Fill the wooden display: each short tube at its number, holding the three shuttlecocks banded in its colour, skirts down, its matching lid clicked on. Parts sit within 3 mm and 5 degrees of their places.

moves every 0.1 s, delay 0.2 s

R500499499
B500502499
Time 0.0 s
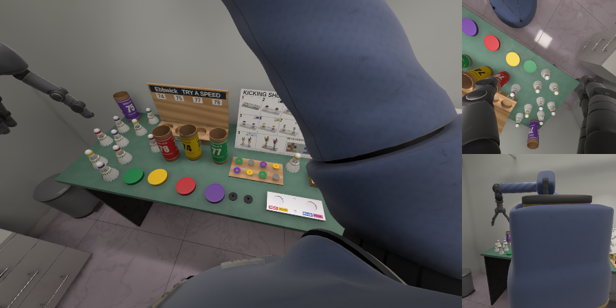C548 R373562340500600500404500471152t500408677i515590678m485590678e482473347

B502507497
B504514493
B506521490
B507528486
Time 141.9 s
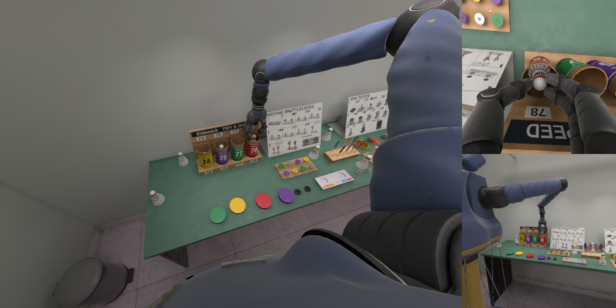C548 R530654426500600500404500471027t500474677i515524678m485523679e613522372

Rm500501499
hold
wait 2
R498490498
R496482497
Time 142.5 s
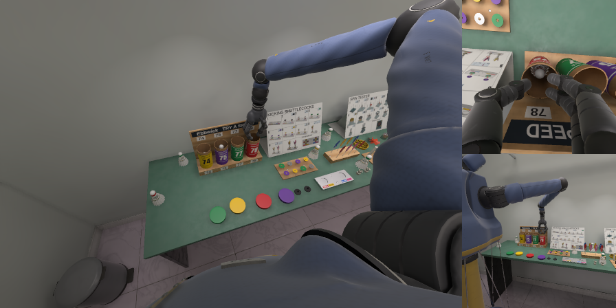C548 R530654426500600500404500471028t500474676i515525678m485524678e613522372

R488479492
R478483486
R466490480e481495509
R458498475t500496500i500504500m500505500e474497513
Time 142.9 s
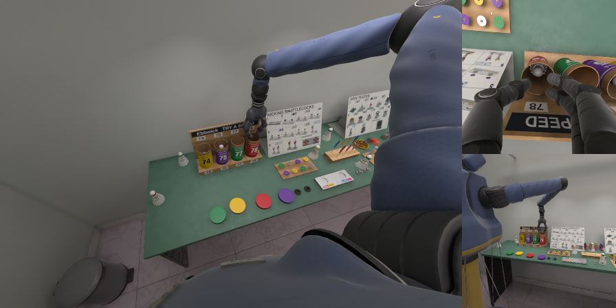C548 R527648424500600500404500471028t500474676i515525678m485525678e612519372

R452502471t500492500i500508500m500508500e470500514
R451503470e468502514
R453503470m500505500e467503514
R454503472e467504514
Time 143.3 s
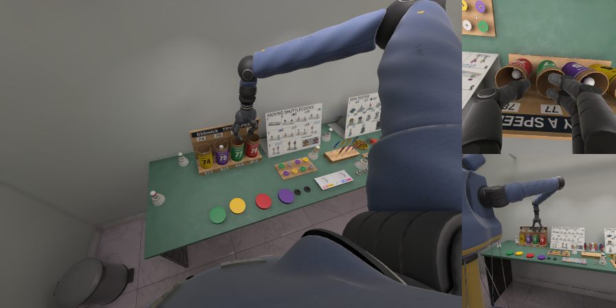C548 R509648414500600501404501471038t500469677i515530678m485530678e599518378

R453504471e464505513
R452504471e462505512
R452502471e461505511
R452501471e460504510
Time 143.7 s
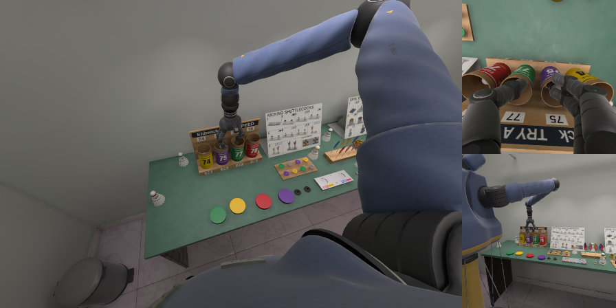C548 R490650403501600500404501471044t500466677i515533678m485533678e583518384

R452501471e458505509
R453502471e458506508
R454503471e457507507
R454503472e457507505
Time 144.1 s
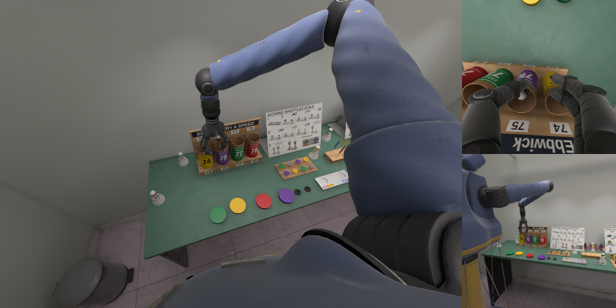C548 R470651392501600500404501471045t500466677i515533678m485533678e565519388

R454504472e456508504
R454504471e455508502
R453502470e454507500
R454501470e455507498
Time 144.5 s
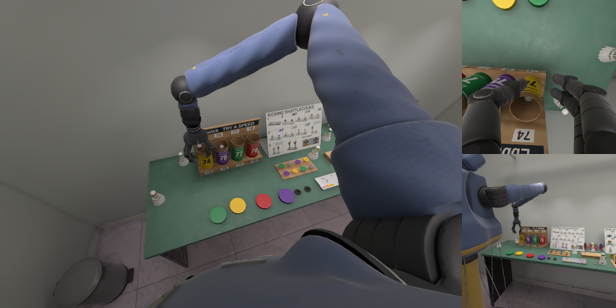C548 R451654380501600500404501471045t500466677i515533678m485533678e545522389

R455501471e455507497
R456502472e456508496
R455503472e455509494
R454503472e454510491
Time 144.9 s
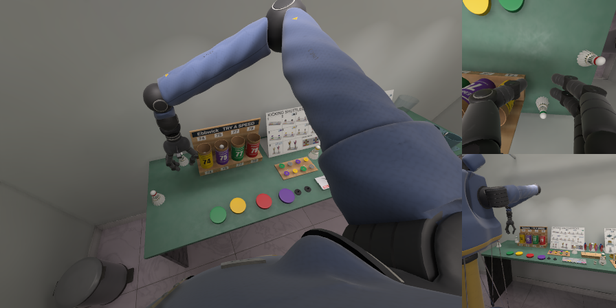C548 R433655369501600500404501471045t500466677i515533678m485533678e526524388

R452503472e453509489
R452504472e453510488
R453509473e453514487
R459517476e457519487
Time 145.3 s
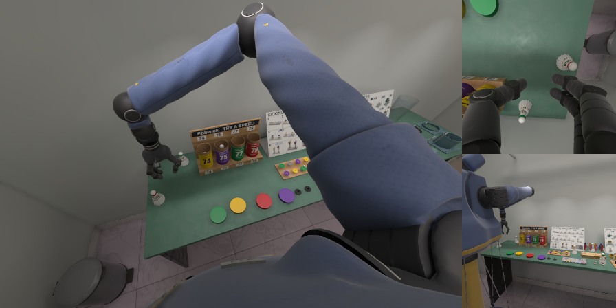C548 R413656358501600500404500471045t500466677i515533678m485533678e505526384

R470527482e468524491
R481534487e477528494
R491534492e488527498
R497529496e494523500
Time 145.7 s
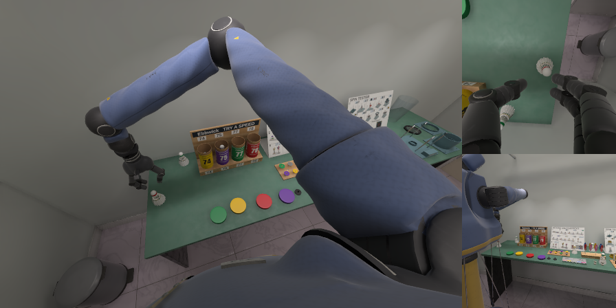C548 R397667349501600500404501471045t500466677i515533678m485533678e490536380

R499522498e496517500
R500518499
R499514498
R499511498
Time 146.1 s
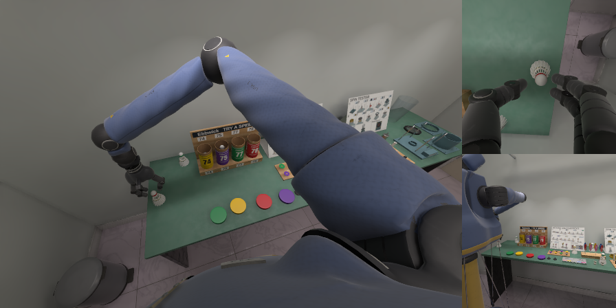C548 R396678348501600500404501471045t500466677i515533678m485533678e487543379

R499509498
R499506499
R499502500
hold
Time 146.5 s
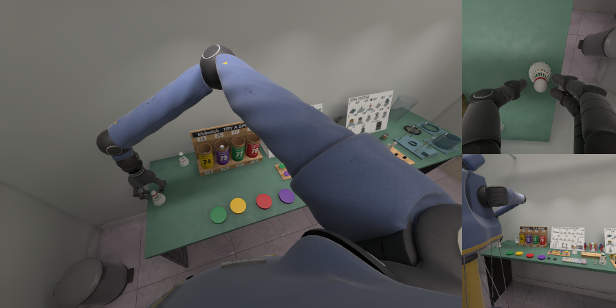C548 R396682348500600500404500471045t500466677i515533678m485533678e487546379

R500499499
hold
hold
hold
Rt500505500i500494500m500495500
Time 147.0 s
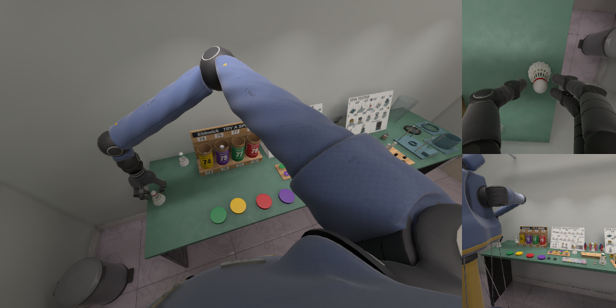C548 R396683348500600500404500471045t500466677i515533678m485533678e487547379

R501500498
Rt500505500i500494500
R500499498t500505500i500494499m500496500
Rt500505500i500494499m500496500
Rt500505500i500494500m500496500
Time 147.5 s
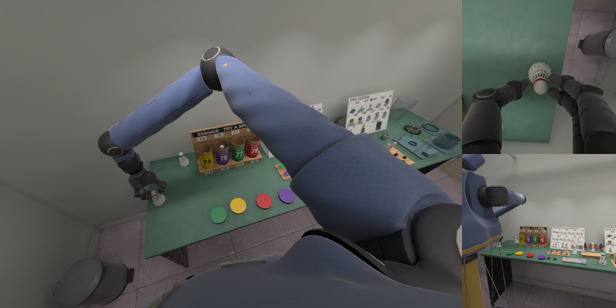C548 R396683348500600500404500471033t500471676i515527678m485528678e487547379

Rt500505500m500496500
Rt500505500i500496500m500496500
Rt500505500i500495500m500496500
Rt500505500i500495500m500496500
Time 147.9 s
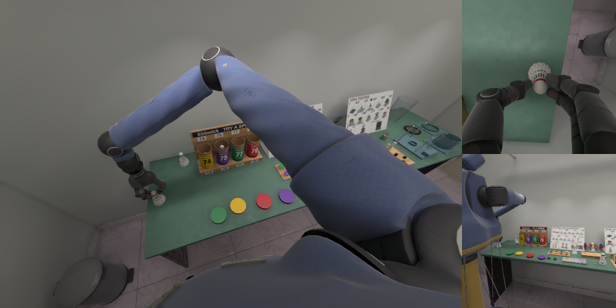C548 R396683348500600500404500471021t500478677i515520678m485523678e487547379

Rt500501500i500499500m500500501
Rt500502499i500499499m500498499
hold
Rt500504499i500497499m500496499
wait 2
R499490498
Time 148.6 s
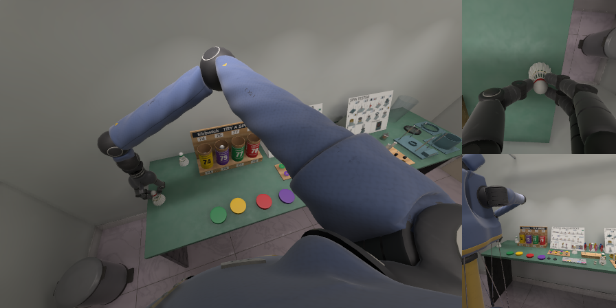C548 R396683348500600500404500471019t500479677i515519678m485522678e487547379

R499481498
R500471499
R501465500e507476501
R502455500e508469500
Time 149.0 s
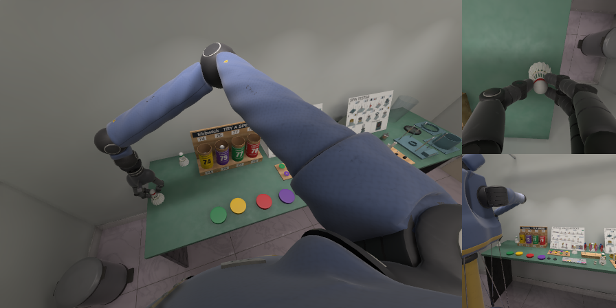C548 R396675348500600500404500471019t500479677i515519678m485522678e488543379

R500446499e508465499
R499443498e508464498
R499444498e508466497
R505446502e514467498
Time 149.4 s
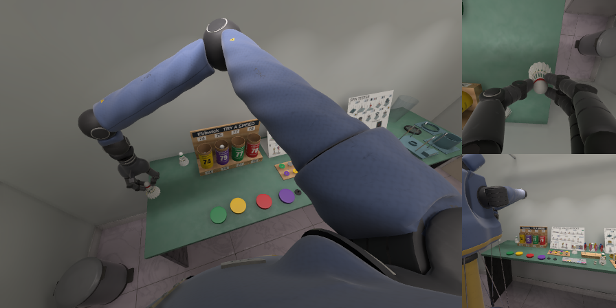C548 R396656348499600501404500471019t500479677i515519678m485522678e492528379

R512447509e520464499
R523454516e528454497
R533464520e536457500
R542477523e544475506
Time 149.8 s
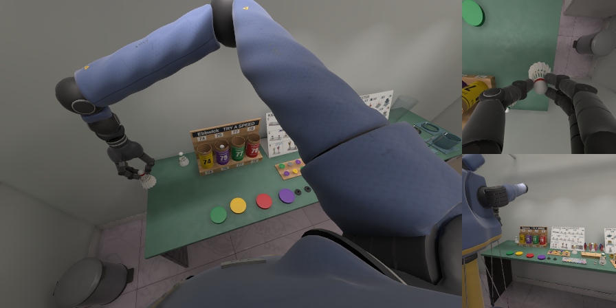C548 R401634351500600501404500471018t500479677i515519678m485522678e500511378

R546488526e549490511
R548496527e550497512
R549497527e550498511
R547498526e549499509
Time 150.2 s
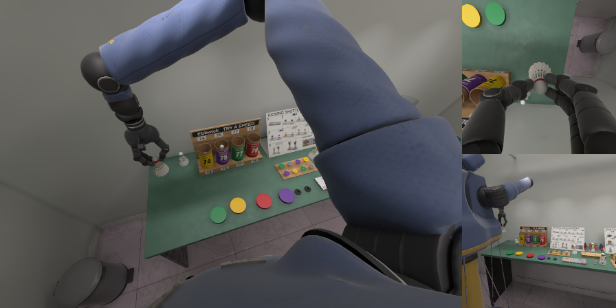C548 R423628363499600500404499471018t500479677i515519678m485522678e520503381

R546499526e548500507
R547500526e549500505
R547499527e549500503
R548499527e549501501
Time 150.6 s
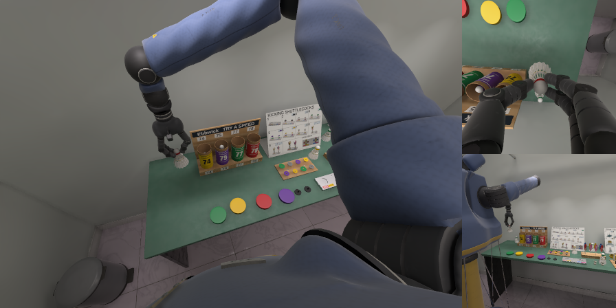C548 R440628373499600500404499471018t500479677i515519678m485522678e541502383

R547498528e548502500
R547499527e547502498
R548499528e547502496
R548499527e547503494
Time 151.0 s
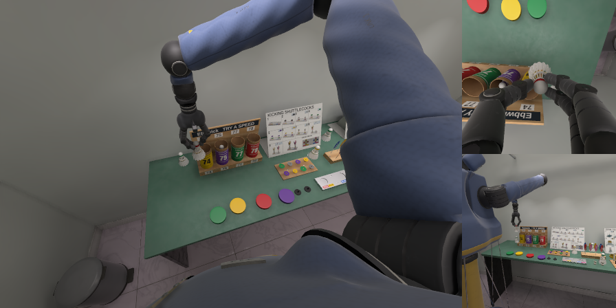C548 R463628386499600500404499471018t500479677i515519678m485522678e562502383

R548498526e545503493
R548498526e544504492
R548497527e543504491
R547498526e541505490
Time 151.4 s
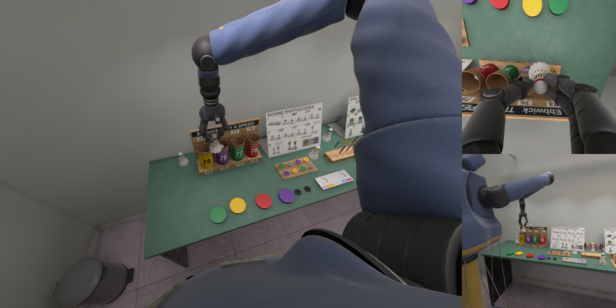C548 R483628398499600500404499471018t500479677i515519678m485522678e581503379

R547498526e538505489
R547498526e536505489
R547497527e534505488
R548496528e533505487
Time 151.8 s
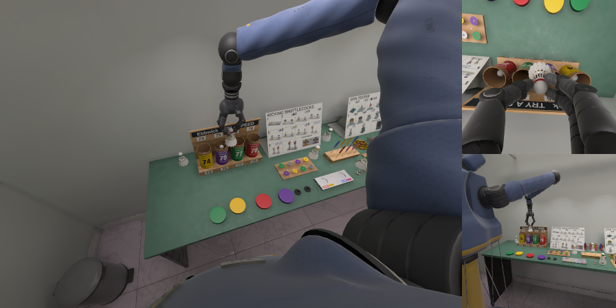C548 R504628409499600500404499471018t500479677i515519678m485522678e598504374

R547497527e530506488
R541497523e525505490
R534499519e521512494
R525502514e516514497
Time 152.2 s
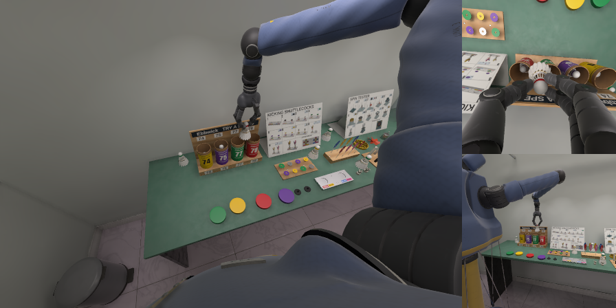C548 R522627420499600500404499471018t500479677i515519678m485522678e611506369

R519506511
R511510507
R506512503
R502511500
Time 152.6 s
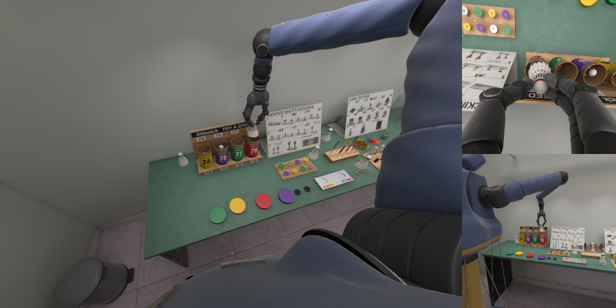C548 R529630425500600500404500471018t500479677i515519678m485522678e616510367

R500508499
R499504499
hold
hold
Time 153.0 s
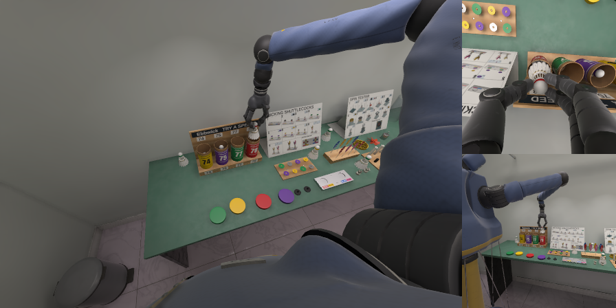C548 R530634425500600500404500471018t500479677i515519678m485522678e616513368

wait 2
R500501499
R501503499
R501505499
R500506499
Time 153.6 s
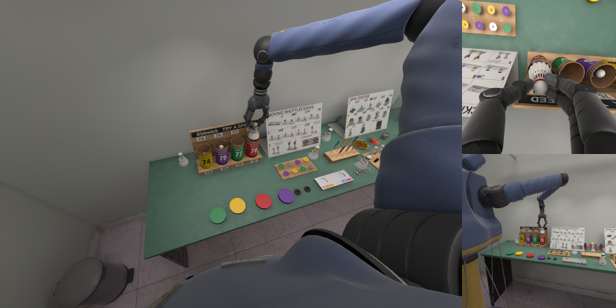C548 R530635425500600500404500471018t500479677i515519678m485522678e616513368

R500509499
R499511498
R499512498e498506503
R499513498
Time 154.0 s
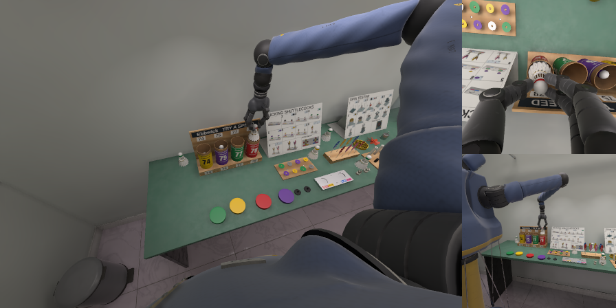C548 R531639426500600500404500471018t500479677i515519678m485522678e616516369

R499512498
R499513498
R499512499
R499512499
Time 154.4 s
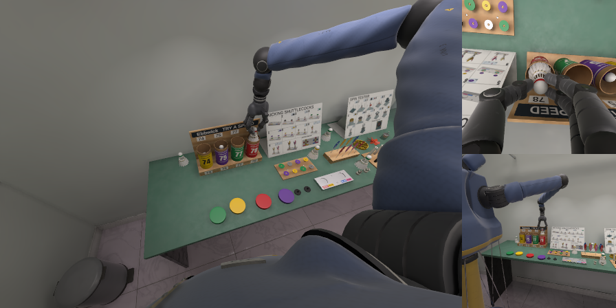C548 R531645425500600500404500471018t500479677i515519678m485522678e615518370

R499512498
R499512498
R500510499
R500508499
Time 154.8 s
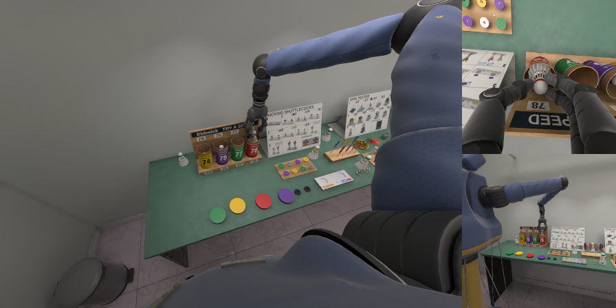C548 R530650425500600500404500471018t500479677i515519678m485522678e614521372

R499506499
R499504499
R499501499e498500501
hold
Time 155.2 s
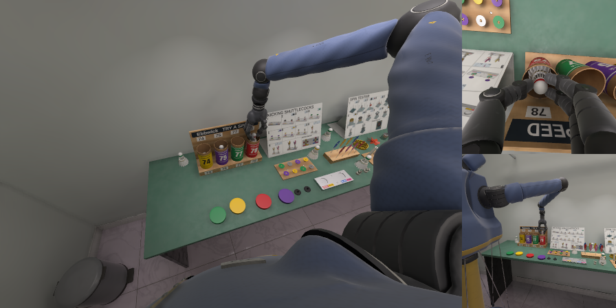C548 R530654425500600500404500471018t500479677i515519678m485522678e614523372

hold
hold
hold
Rt500502499i500499500m500498499
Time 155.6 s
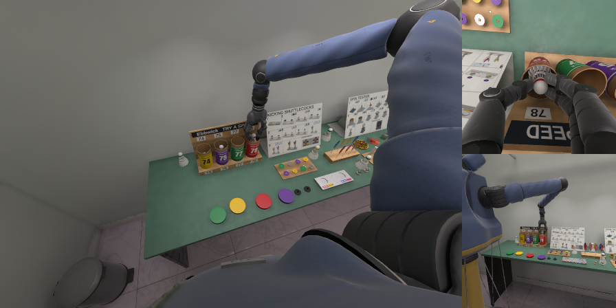C548 R530655425500600500404500471018t500479677i515519678m485522678e614522372

Rt500501500i500499500m500499500
Rt500498500i500502500m500502500
Rt500497500i500503500m500503500
Rt500496500i500505500m500504500
Rt500496500m500504500
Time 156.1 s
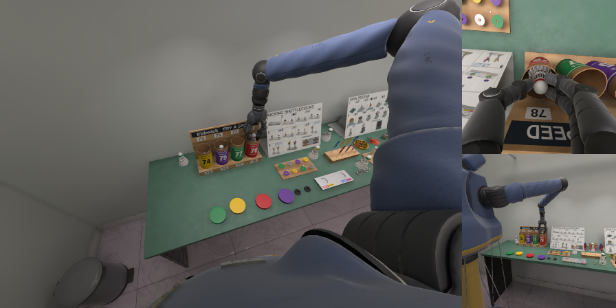C548 R530655425500600500404500471023t500477677i515521678m485524678e614522372

Ri500504500m500501500
Ri500502500
hold
hold
Rm500499500
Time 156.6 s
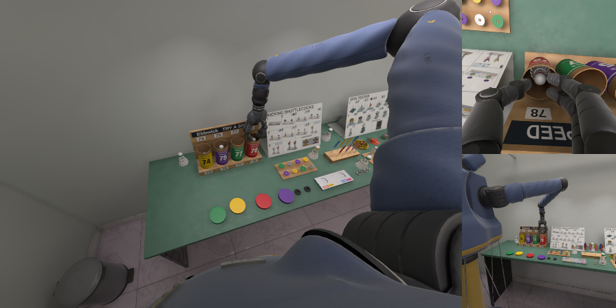C548 R530655425500600500404500471029t500474677i515525678m485525678e614522372

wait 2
R499491498
R497484498
R491479496
R483479492
R471485489
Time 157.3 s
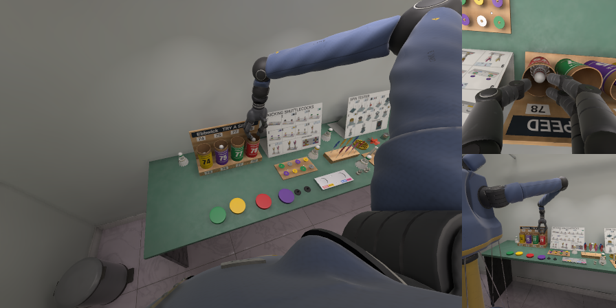C548 R529650425500600500404500471029t500474677i515525678m485525678e614520372

R461493486t500497500i500503500m500503500e473496512
R455498484t500492500i500508500m500508500e468497514
R455497484e469498514
R457497484e470500513
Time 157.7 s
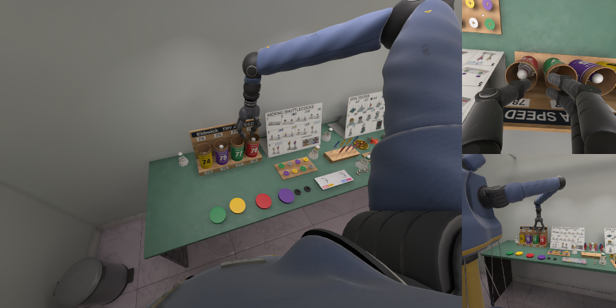C548 R512646419500600500404500471037t500469677i515529678m485529679e604517376

R458499484e470501512
R458500484e468503511
R457498484e467502511
R457498484e467502510
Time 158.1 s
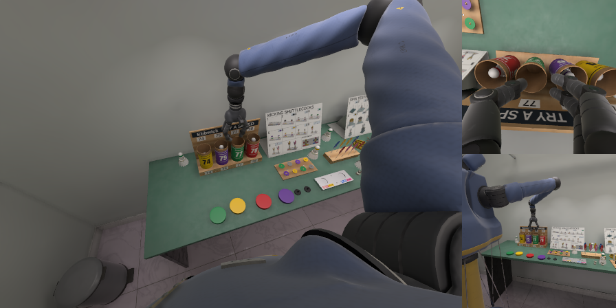C548 R495646414500600500404501471044t500466677i515533678m485533679e591516381

R456497484e466502509
R457497484e466503508
R457497484e465502508
R456497484500503500500e464503507
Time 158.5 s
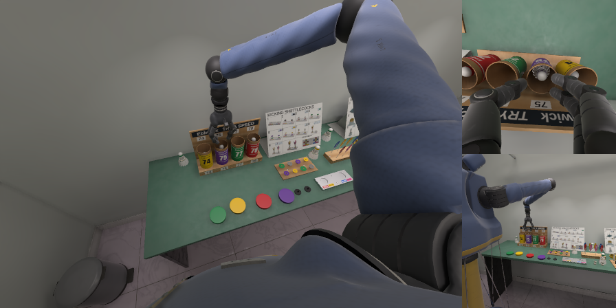C548 R479645408500600500404501471044t500466677i515533678m485533679e576516385

R455498484500506500500e462505507
R455498484500512501500e463507506
R456497485500516501500
R456498483500518500500
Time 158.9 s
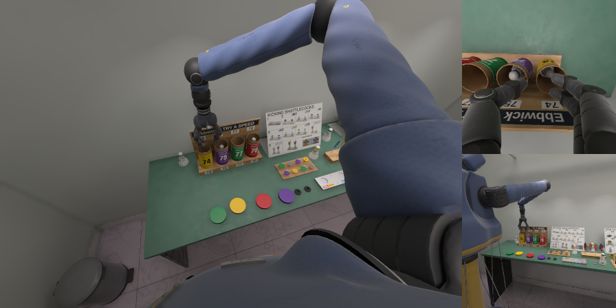C548 R461645403500600500402500480044t500466677i515533678m485533679e560517388

R455497484500519500500
R456499485501519500500e462509501
R456500487501518501500e461509500
R455502492500518501500e461512500
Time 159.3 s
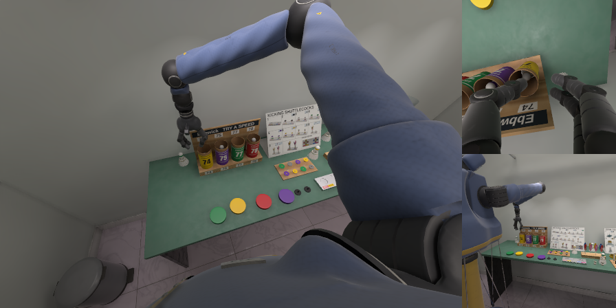C548 R441645396501600500401501510044t500466677i515533678m485533679e544520389

R456506501500518501500e460516499
R463512513500517500500
R470515524501514500500
R476518530501508501500
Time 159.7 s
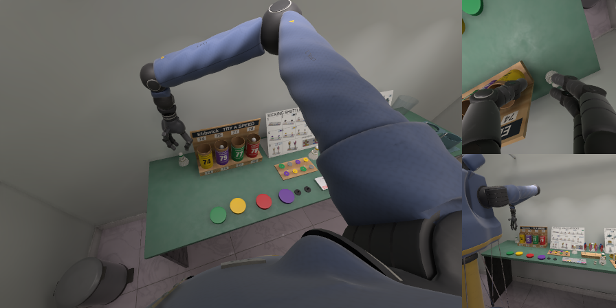C548 R424648399501600499406501535044t500466677i515533678m485533679e527525389

R481524529
R487530525e479523499
R491536519e481525499
R496538511e488526500
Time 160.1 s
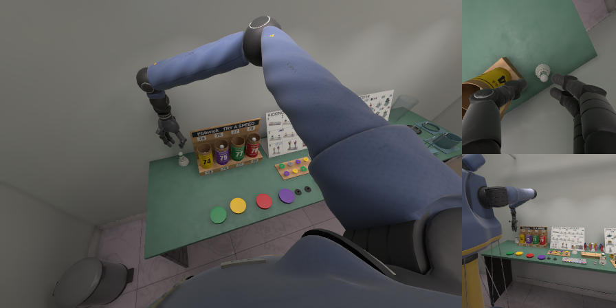C548 R417658410501600499408501539044t500466677i515533678m485533679e517534388

R500537504
R502531500
R503525499501500500500
R502518499
